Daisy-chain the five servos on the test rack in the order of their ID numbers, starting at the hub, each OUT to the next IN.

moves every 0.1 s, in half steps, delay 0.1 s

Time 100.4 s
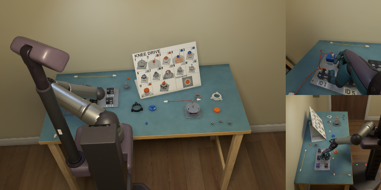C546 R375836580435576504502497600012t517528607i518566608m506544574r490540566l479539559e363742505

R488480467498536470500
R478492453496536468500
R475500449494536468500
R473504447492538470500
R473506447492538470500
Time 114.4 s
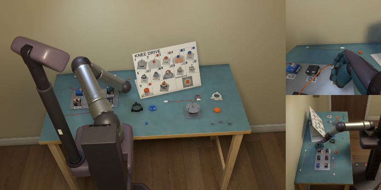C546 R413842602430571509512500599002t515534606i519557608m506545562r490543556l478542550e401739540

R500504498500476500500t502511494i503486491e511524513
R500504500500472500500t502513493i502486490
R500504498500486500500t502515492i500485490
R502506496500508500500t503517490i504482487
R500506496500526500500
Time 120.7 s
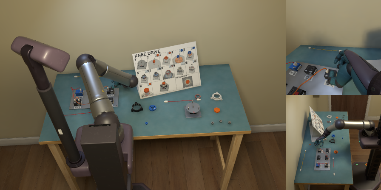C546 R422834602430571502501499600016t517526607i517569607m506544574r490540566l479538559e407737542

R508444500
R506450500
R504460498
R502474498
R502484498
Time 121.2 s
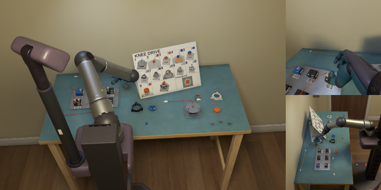C546 R423824603430571502501499600016t517526607i517569607m506544574r490540566l479538559e407730540

hold
hold
hold
R495498490500500492500
R489498481501500484500t500503499i500497499l500501500
R478504469501498472500t500501500i500499500l500501501e440484463
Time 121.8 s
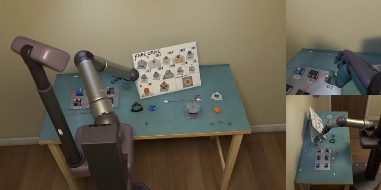C546 R423823603430571501501499600016t517526607i517569607m506544574r490540566l479538559e407729539

R472510461502498464500t500504499i500497499r500500499l500501500e424486452
R466516454502496456500t501506498i501495498m500500497r500500497l500500498e411488439
R466516452502498454500t500500499i500499500m500500501r500501500l501500500e409488431
R466518452502498452500t500502500i500497500m500500499r500501499l500500499e410492425
R468518452502498452500t499496502i499502502m500500502r500500502l500500501e412496419
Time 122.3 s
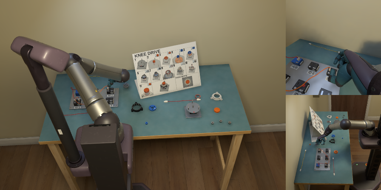C546 R418825596448585501500498600008t518531605i518564606m506544572r490540564l478539558e392725529

R466520452502498452500l500500501e414504414
R468518452502498452500t500497501e416510410
R466518452502498452500i500501500e419516404
R468518452502498452500e423520400
R466520452504498452500
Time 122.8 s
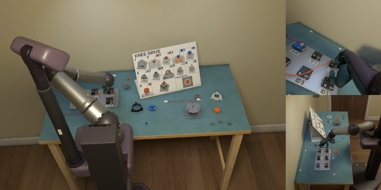C546 R412830586483599502497497600013t517527607i517566608m506543574r490540566l479539560e374726511

R466518452504498454500
R466520452504498454500
R466520452504498454500
R466520452504498452500
R466520452504498452500
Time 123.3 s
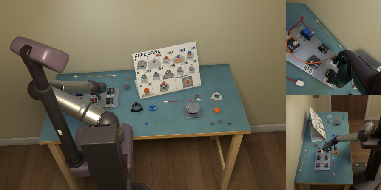C546 R406834576517598505495496600013t517527607i517566608m506544574r490540566l479539560e361731490

R466520452506498452500
R466520454506500452500
R466522454506500452500
R466524454506500452500e499498486
R470528456506500454500e492514492
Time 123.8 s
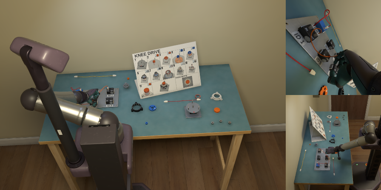C546 R400838568546588508492494600013t517527607i517566608m506544574r490540566l479539560e358731477

R472532459506500458500
R480532469504500466500
R489530479503500474500
R496522492501500482500
R502514496
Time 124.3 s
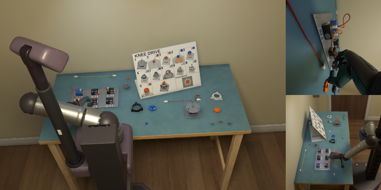C546 R395844560571569512490493599013t517527607i517566608m506544574r490540566l479539560e355736475

R502506498500500494500
hold
hold
hold
R502504500500492502500
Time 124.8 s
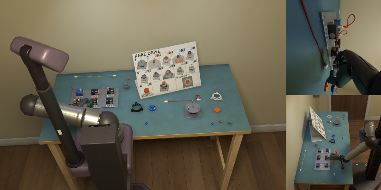C546 R395846559575565512490493599013t517527607i517566608m506544574r490540566l479539560e355739476

R504510498500484502500
R504516498500474500500
R504516496502468500500
R502518498502464500500
R504516496500464500500
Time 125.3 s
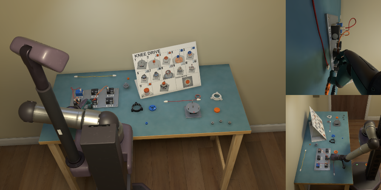C546 R395848560573565519480493598013t517527607i517566608m506544574r490540566l479539560e352746468

R504518496500468500500
R502516498500474500500
R502514498
R502512500500492502500
hold
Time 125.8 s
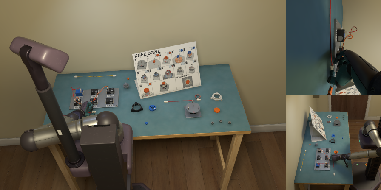C546 R395852560567565536458493590013t517527607i517566608m506544574r490540566l479539560e353770446

R502506500
hold
Rt501505500i501495500
hold
hold
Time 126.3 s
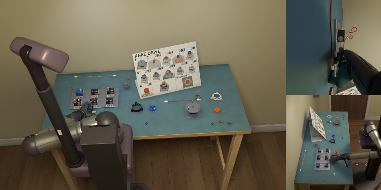C546 R395853560566566537457493590012t516528606i517566608m506543574r490540566l479539560e353773444

Ri501495500
Ri500495500
Rt502502500
Rt501503500i500495500
Rt502504500i501495500
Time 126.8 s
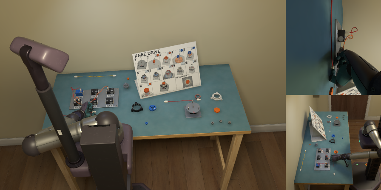C546 R395853560566566537457493590004t516532606i518559608m506543574r490540566l479539560e353773444

Rt501501500i500498499
Rt502506497i501493496m500500498r500501498l500500498
Rt502512493i502489492m500500497r500500497
Rt503513493i503488492m500500497l501500497
Rt503514493i503487493m500500497r500500497
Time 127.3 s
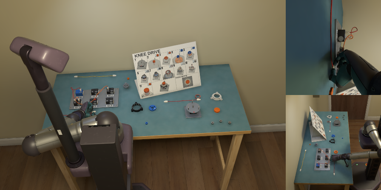C546 R395853560566566537457493590002t516534606i518557607m506544572r490541564l479539558e353774444

Rm500500497r500500497l501501498
Rm500500497l501500498
Rm500500497r500500497l500500498
hold
Rm500500497r500501497l500500498
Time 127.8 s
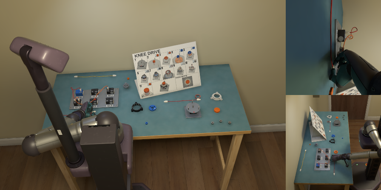C546 R395853560566566537457493590001t516534606i518557608m507544567r490540560l479540555e353773444

hold
R502500500m500500497r500501498l500501498
R502496500
R502488500
R502480500t503512493i503489493m500501499r499501499l500501499
R502470500500502502500t502508496i502493496m500501499
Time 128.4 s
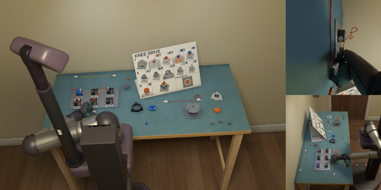C546 R395852560566566537457493590001t517534606i518557608m507544564r491541557l479541552e353773444

R500460500496508508500t501506497i499494497m500501499l500501499
R498446500493514514500r500501499
R496430500491522522500e500320586
R490414499489526527500i501494497e525278603
R486396499488530533500e559256607
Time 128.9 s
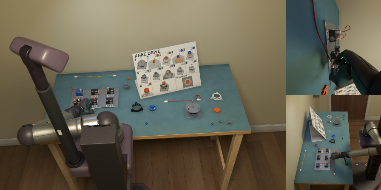C546 R394844560564571530463493593002t517534607i518557608m507545563r490542556l478542551e352756450

R480380499490532536500e593258597
R476372497490534536500e626274582
R472368495492534536500t501507496e645300563
R470366495494532536500t501509495i501492496
R470364496496532536500t502510494i502491495
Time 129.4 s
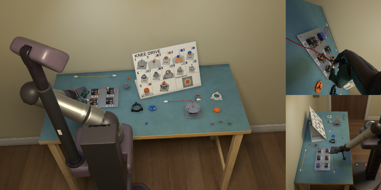C546 R389820559549587512487493599002t517534607i519557608m507545563r490543556l478542551e371708469

R472364499498532536500t501511493i502490494
R479368511498532536500t501513493i502489493
R490376534500532536500t501514492i502487492
R511398563502532536500t502514492
R532430590506534536500t502512493i503489494r500501500
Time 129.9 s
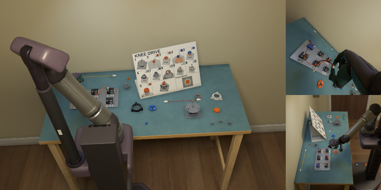C546 R382793560526597502512494599002t517534607i518557608m507545563r490543556l478542551e399686471

R549462609508534536500t501508496i499493496
R558488619510534535500t501506497i497495497
R564500621512532535500
R566506619514532535500t502507496i500493496
R568508620516532535500t502509495i501491495
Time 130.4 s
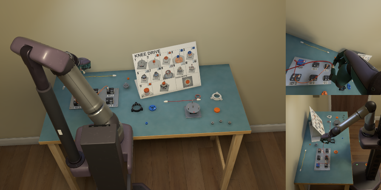C546 R390785582501600504536496593002t517534606i519557608m507545563r490543556l478542551e403685482

R566508619516532533500t502510494i502490494
R566508619518532531500t501512493i502489493
R564510617520532531500t502513492i503488492
R564518615523534529500t502514492i503487492
R560532613525534529500
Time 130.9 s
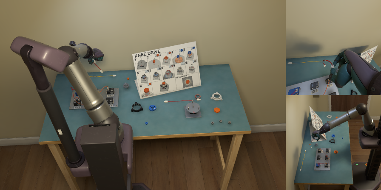C546 R403786608480596518558497581002t518534606i518557608m507545563r490543556l478542551e403691499

R555548603525534527500
R546562588527532527500
R535572566527532523500
R524576547527530521500
R512572533525528517500
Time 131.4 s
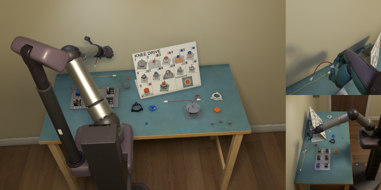C546 R413796630469586540576498565002t518534606i518557608m507545563r490543556l478542551e399704516

R509566522521522515500
R507558516515516511500t501510494i502491495
R507552512t500506496i501494497
R506542500
R509534482502502500500
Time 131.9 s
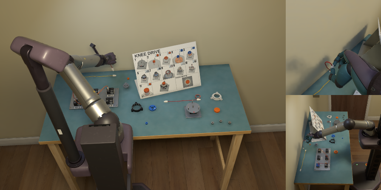C546 R415810636468577556585498552002t518534606i519557608m507545563r490543556l478542551e388721522

R512526467
R512522457
R512520455
R512522455
R514524457500496500500
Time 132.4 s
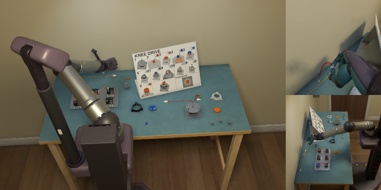C546 R417816631468576557586497551002t517534606i518557608m507545563r490543556l478542551e384724521

R516524459500488500500
R516524459500478500500e535478518
R516526461500468500500e559470529
R516528461500460502500e572472538
R516526461500456502500e582476542
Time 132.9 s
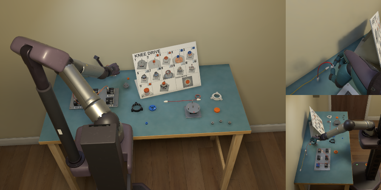C546 R419821622463576553580497560002t517534606i518557608m507545563r490543556l478542551e388721523

R516526461500454502500t500507496i502492496e582484544
R514528461500454500500t500509495i502491495e578492542
R514530463500454500500t500510494i502490494e570502542
R516530465500454500500t501511494i502489494
R516532465500454502500t502513493i502487493
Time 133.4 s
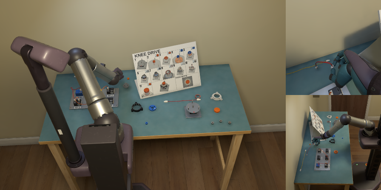C546 R421828614448576539557497582002t516534606i519557608m507545563r490543556l478542551e404718531

R516532465500454502500i501487492
R516534465500454502500t502514492i499487492
R516534467500456500500i502486491
R513532471500456500500t504513493i502487492
R511528475500456500500t504514492i502486491e535542530
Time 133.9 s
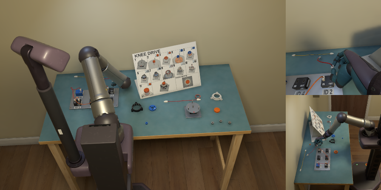C546 R424835606438576520528497596001t515535606i519557609m507545563r490543556l478542551e416723539

R509522482500460502500t503511494i502489493
R509516486500468502500t502509495i502491494
R504510490500480500500t502507497i502493496
R504504494500490500500
Rt501507496
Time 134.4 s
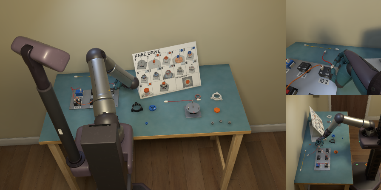C546 R425840602435576503502497600002t517534606i519557609m507545563r490543556l478542551e422730544

R502500498
hold
hold
hold
hold
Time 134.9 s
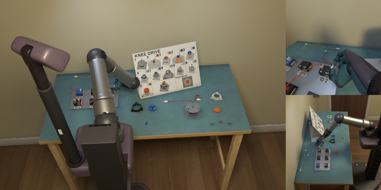C546 R425840602435576502500497600002t517534606i520557609m507545563r490543556l478542551e422731544

R494498498500498502500
R488500497
R482502497498498504500
R480502499498498506500
R482504499
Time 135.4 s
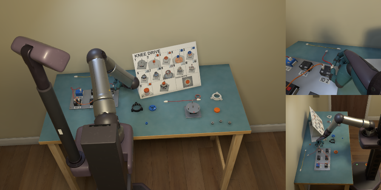C546 R424840602434575501499498600002t517534606i520557609m507545563r490543556l478542551e422731544

R486504499
R494504498500500502500
R496504498
R500504498
R500504498
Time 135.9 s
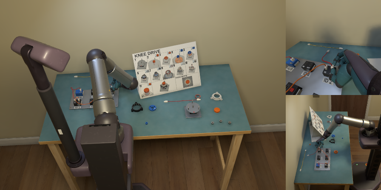C546 R421841602432574500499499600002t517534606i520557609m507545563r490543556l478542551e422732545

R500506498
hold
R500504498
hold
Ri500492496
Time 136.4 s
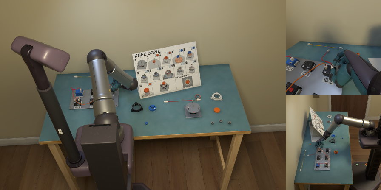C546 R421842602432573500499499600002t517534606i520557608m507545563r490543556l478542551e422733545

Rt502509496i501491495
Rt502511495i501489494
Rt502512494i502488493
Rt502514493i503487492
Rt502515492i503486491
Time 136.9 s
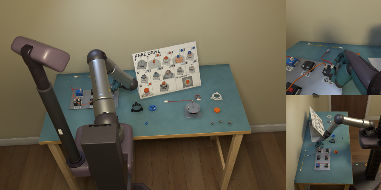C546 R420842602432573500499499600002t517534606i519557608m507545563r490543556l478542551e422733545

hold
Rt502519489i504483489
R500502496t502520488i504482488
R500504496500494500500t502520487
R498506498500484500500i504482487
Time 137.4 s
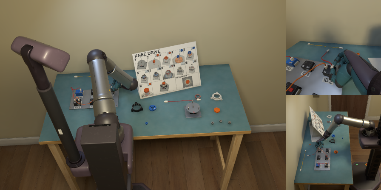C546 R421842602432574500499499600002t518534607i518556608m507545563r490543556l478542551e422733545

R498506498500480500500
R498508496500496500500
R498508496500516500500
R498508494500534500500e476488491
R498508494500530500500
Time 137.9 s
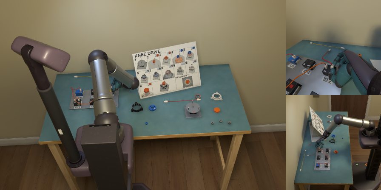C546 R421843602432573497494498600002t518534606i519557608m507545563r490543556l478542551e423734546

R496508496500506500500
R496510498500480500500
R496510498498462500500
R498510498498466500500
R498508496498492500500
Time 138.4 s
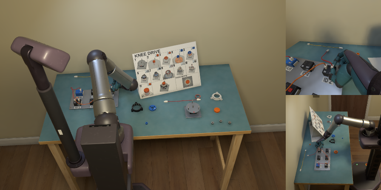C546 R421843602432573501499498600002t518534606i519557608m507545563r490543556l478542551e422734546

R498508494500514500500
R496506494500518500500
R496506494
hold
hold
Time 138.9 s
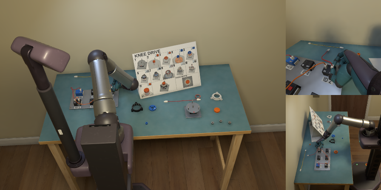C546 R421843602432574499497498600002t518534606i519557608m507545563r490543556l478542551e422734546

R496506494500516500500
R496508494500526500500
R494508496500512500500
R494510498500488500500
R496510498498466500500
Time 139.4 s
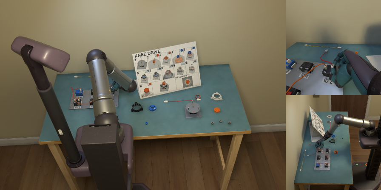C546 R421843602432573505506498600002t517535606i519557608m507545563r490543556l478542551e421732545

R496512498498462500500
R496512496498484500500e504522508
R496512494500510500500
R496512492500528500500
R496508494500528500500
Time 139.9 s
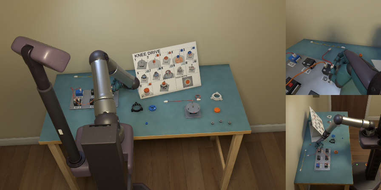C546 R421844602432573496492499600002t518534606i519557608m507545563r490543556l478542551e423735546

R496510494500510500500
R496510496498494500500
R496510496498488500500
Rt502519489
hold
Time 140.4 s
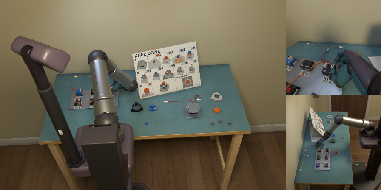C546 R421844602432574500499498600002t518534606i519557608m507545563r490543556l478542551e423734546

hold
R496504496
R496498496t501515492i503485491
Rt500505498i501494498
Rt500499500i500501500
Rt500496501i500503500
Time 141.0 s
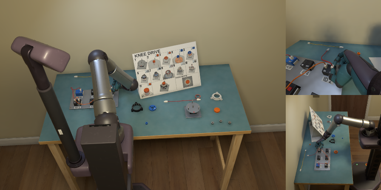C546 R420844602432574499498499600002t517534606i518557608m507545563r490543556l478542551e423734546

Rt501494501i500506500
R498498496t500493500i499508499m500499505r500498503l501498502
Rt500498499m500499506r500499503l501497503
Ri499503500m500500506r500498507l500499504
Rt500498500i499504500m500500506r500499504l500499503
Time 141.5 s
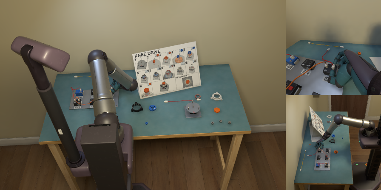C546 R420844601432574499497499600012t517527606i518565607m507544566r490542558l479540553e422734546

R502496500m500500506l500500502
R502494500r500500502l500500502
Rl500500502
R502496498r500500502
Rr500500502l501500502
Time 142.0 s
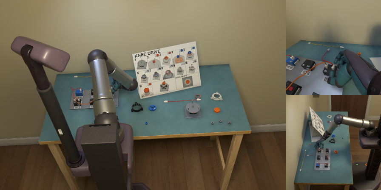C546 R420843602432574499497499600016t518525606i517569607m507544574r490541563l478539557e423733545

hold
Rl501500502
R500498498r500499501
Rl500500501
hold
R504496498t500502500i500499500
R510490499t500505499i501496499m500500499r500500498l500500499
R518482497t500502500i500499500m499500500r499500500l500500499
R524474493t500505498i501496498m500500498r500501498l500500498
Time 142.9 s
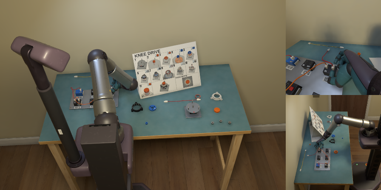C546 R420843601432574499497499600014t518527606i517568607m507544574r490540566l479539560e423733545

R527470489500496498500t500499500i500499500m500500501r500500501l500500501
R527470487500492492500t500502499i500496499m500500498r500500499l500500499
R527470485499484484500t500497501i500501501m500500501r500500501l500500501
R525470483499478478500i500502501m500500501r500500501e481476485
R519466487499472472500
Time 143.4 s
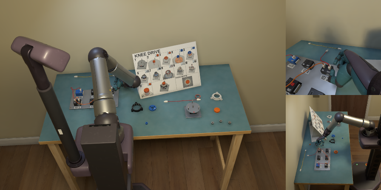C546 R425838600434575497495499600010t518530605i518564606m506544573r490540565l478539559e424728544

R510468495502468468500
R500472506504466466500
R487484515504464466500
R479492525506464466500
R473500529506466466500
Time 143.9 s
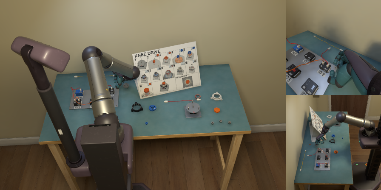C546 R428832599456588485472502596013t518527606i518567607m506544574r490540566l478539559e417724540

R473504529510466466500
R473504529512466469500
R473506529514464469500
R473506529514466469500
R473508529513466471500
